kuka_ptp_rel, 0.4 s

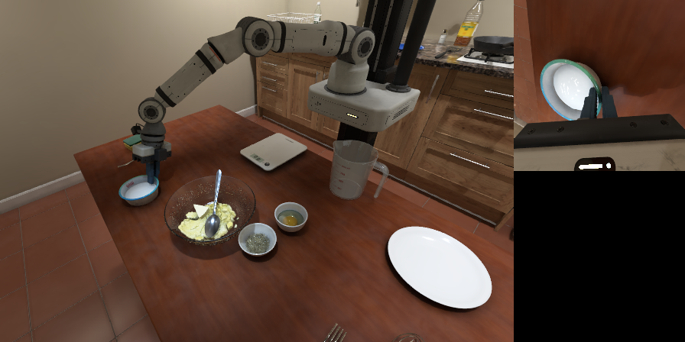R joints 16 76 46 16 43 44, 836 -179 31, 32 11 -94, -88 -32 -34, 7. Torso joints 530. Camera 964 516 532, -50 -61 -62, -76 65 -3

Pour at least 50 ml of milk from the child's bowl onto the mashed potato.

PTP_REL {A1 -0.12, A2 -3.50, A3 2.40, A4 -0.15, A5 1.39, A6 -0.49}
GRIP(0.0)
